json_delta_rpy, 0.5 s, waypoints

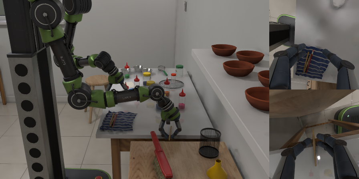R 585 -152 11, 0 -1 -100, -100 9 0, 14, tips 0 -16 146, 12 15 146, -12 15 146. L 292 131 86, 0 0 -100, 99 16 0, 44, tips 0 31 145, 12 -30 146, -12 -30 146. Base. Camera 507 -1347 728, -7 93 -37, 100 7 -1

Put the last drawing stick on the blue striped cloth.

{"right": {"position": {"x": 0.1, "y": 0.0, "z": 0.0}, "grip": 0.00, "thumb": {"thumb_x": 0.0, "thumb_y": 9.9, "thumb_z": 0.1}, "index": {"index_x": 0.0, "index_y": -7.9, "index_z": 0.1}, "middle": {"middle_x": 0.0, "middle_y": -7.3, "middle_z": 0.1}}, "left": {"position": {"x": 0.4, "y": 0.1, "z": 0.2}, "rotation": {"roll": 0.0, "pitch": 0.0, "yaw": 0.1}, "grip": 0.36, "thumb": {"thumb_x": 0.0, "thumb_y": 0.1, "thumb_z": -0.1}, "index": {"index_x": 0.0, "index_y": -0.1, "index_z": 0.1}, "middle": {"middle_x": 0.0, "middle_y": -0.2, "middle_z": 0.1}}, "base": {"forward": 0.0, "left": -0.1, "turn_left": 0.0}}
